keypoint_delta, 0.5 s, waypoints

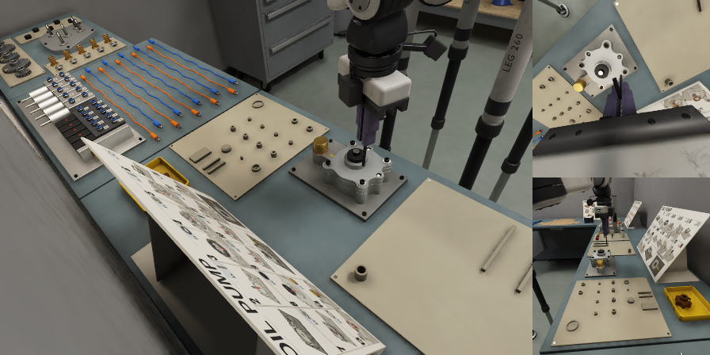R 118 371 444, 0 100 0, 36 0 -93, 4. Base. Camera 527, -9 71 70, 99 13 0

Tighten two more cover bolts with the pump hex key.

R501496559509499498488499504
